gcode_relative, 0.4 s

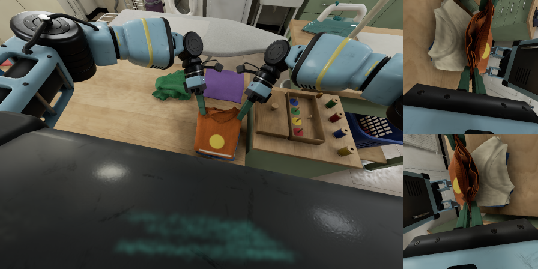R 466 -68 918, -60 33 -73, 77 1 -63, 6. L 464 69 914, -59 -35 -73, -78 -1 63, 8. Base. Head 11 63. Camera 161 13 1324, 45 9 -89, 20 -98 0

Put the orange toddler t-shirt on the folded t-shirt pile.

T1 G91 G1 X15.0 Y0.3 Z-29.2 A0.0 B3.0 C0.0 S5.2
T2 G91 G1 X14.0 Y0.8 Z-29.6 A0.0 B3.0 C-0.1 S6.1
